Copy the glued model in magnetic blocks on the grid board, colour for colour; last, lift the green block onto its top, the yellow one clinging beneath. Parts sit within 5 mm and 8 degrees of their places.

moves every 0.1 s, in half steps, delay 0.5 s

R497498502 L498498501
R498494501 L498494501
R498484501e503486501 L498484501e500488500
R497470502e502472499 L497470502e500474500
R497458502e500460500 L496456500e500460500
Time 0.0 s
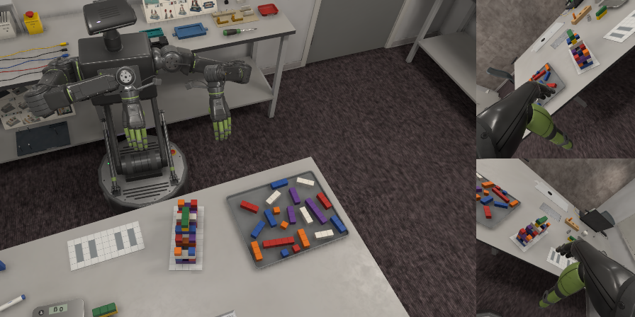C554 R428785481501600500526500403096t515488623i521606624m504606625r487607622l472604602e348750485 L495809514500600500474500596096t515512623i521394624m504394625r487393622l472396602e519804592

R496450500e501454502 L496448500e502450499
R497446499e502452503 L497444499e502448499
R498452501e503456501 L498450501e500456500
R498454504e503456501 L498454501e500458500
R497456502e503458501 L498456501e500460500
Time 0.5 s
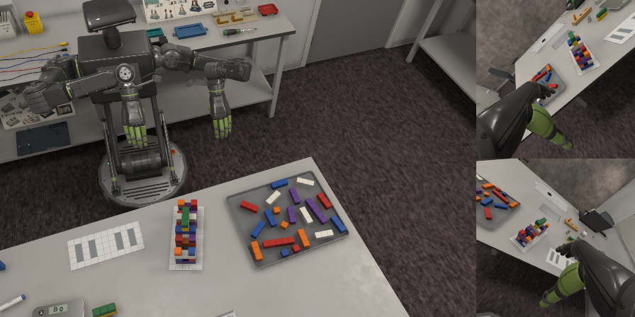C554 R428781481500600500526500403096t515488623i521606624m504606625r487607622l472604602e348747485 L495804514500600500473500596096t515512623i521394624m504394625r487393622l472396602e519801592

R497458502e502460499 L496458500e498464501
R497458502e502458499 L496458500e498462501
R498454501e503454501 L497454502e498458501
R498454501e503454501 L497452502e500456500
R497454502e503456501 L497452502e500456500
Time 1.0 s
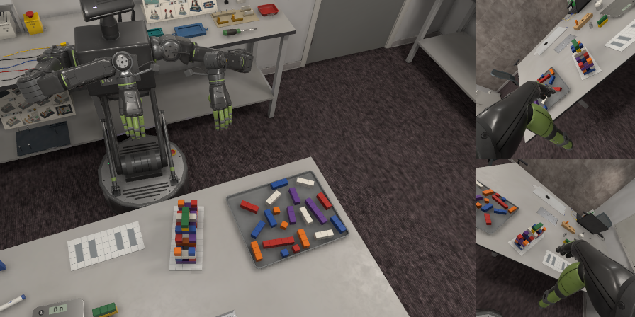C554 R428768481500600500526500403096t515488623i521606624m504606625r487607622l472604602e348735485 L495791514500600500474500596096t515512623i521394624m504394625r487393622l472396602e520788592

R497456502e502458499 L498454501e500458500
R497462502e502460499 L498462501e497468502
R497476502e501470497 L497476499e497480502
hold
L497496502
